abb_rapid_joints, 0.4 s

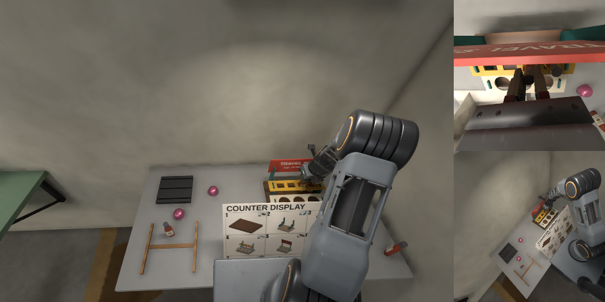R joints 27 40 108 23 21 -56, 496 -191 923, 25 4 -97, 14 -99 0, 18. Torso joints 592. Base. Camera 19 164 1620, 68 -2 -73, -3 -100 0
MoveAbsJ [26.9,40.1,108.2,23.4,21.4,-55.9], vmax, fine, tool0;
g_MoveTo 18.0;
Set_torso [592.3];
Set_base [0.0,0.0,0.0];

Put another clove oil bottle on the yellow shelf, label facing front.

MoveAbsJ [26.9,41.6,107.9,24.7,20.3,-57.2], vmax, fine, tool0;
g_MoveTo 0.0;
Set_base [-0.1,0.0,0.0];
